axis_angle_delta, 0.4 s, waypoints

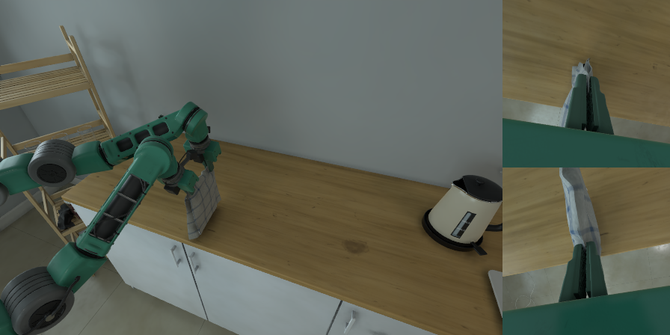R 644 120 1064, 30 29 -91, 69 -73 0, 4. L 737 208 1058, 16 15 -98, 68 -73 0, 4. Base. Camera 580 -512 1655, 31 71 -63, 91 -42 -3

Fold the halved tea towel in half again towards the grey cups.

right position: -0.2 0.2 -2.0; rotation: -0.68 0.42 -0.60 0.8; gripper: 0.0
left position: 0.0 0.3 -2.4; rotation: -0.45 0.89 -0.01 0.4; gripper: 0.0
base: 0.0 0.0 0.0
